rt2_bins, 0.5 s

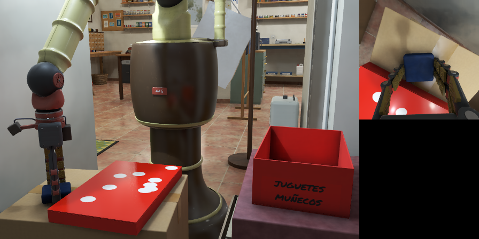R 750 -86 583, 0 0 -100, -82 -58 0, 70. Camera 1444 449 943, -93 -28 -22, -28 96 -1

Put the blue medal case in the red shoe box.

0 128 128 134 128 128 128 149
